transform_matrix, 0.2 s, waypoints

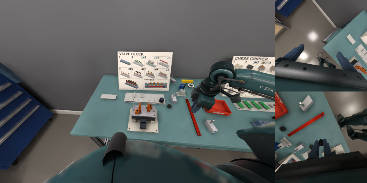R 316 -334 1017, 0 -1 -100, -84 54 0, 15. L 403 400 1210, 24 9 -97, 34 -94 0, 110. Base. Head -10 45. Camera 109 -14 1396, 70 -12 -71, -17 -98 0
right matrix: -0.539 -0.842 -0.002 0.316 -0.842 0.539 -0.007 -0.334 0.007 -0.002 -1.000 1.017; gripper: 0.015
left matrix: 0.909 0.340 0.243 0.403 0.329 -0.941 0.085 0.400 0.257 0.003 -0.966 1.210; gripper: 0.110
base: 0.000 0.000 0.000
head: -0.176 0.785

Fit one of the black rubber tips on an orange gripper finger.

right matrix: -0.368 -0.930 0.000 0.336 -0.930 0.368 0.002 -0.284 -0.002 0.001 -1.000 1.026; gripper: 0.000
left matrix: 0.909 0.340 0.242 0.403 0.329 -0.941 0.084 0.400 0.257 0.003 -0.966 1.210
